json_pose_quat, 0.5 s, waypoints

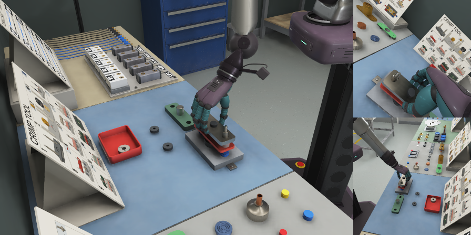R 456 260 867, 0 1 -100, 85 52 0, 45, tips 16 15 125, 21 77 126, 4 75 126, -12 73 122, -28 71 109. Camera 580 995 1401, -2 -83 -56, -100 5 -4
{"arm": {"position": [0.456, 0.260, 0.867], "rotation": [0.004, -0.487, -0.873, -0.002], "gripper": 0.045, "thumb": [0.016, 0.015, 0.125], "index": [0.021, 0.077, 0.126], "middle": [0.004, 0.075, 0.126], "ring": [-0.012, 0.073, 0.122], "little": [-0.028, 0.071, 0.109]}}

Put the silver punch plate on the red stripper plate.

{"arm": {"position": [0.474, 0.226, 0.891], "rotation": [0.001, -0.487, -0.874, 0.000], "gripper": 0.081, "thumb": [0.015, -0.002, 0.124], "index": [0.021, 0.095, 0.125], "middle": [0.004, 0.094, 0.125], "ring": [-0.012, 0.094, 0.122], "little": [-0.028, 0.093, 0.108]}}
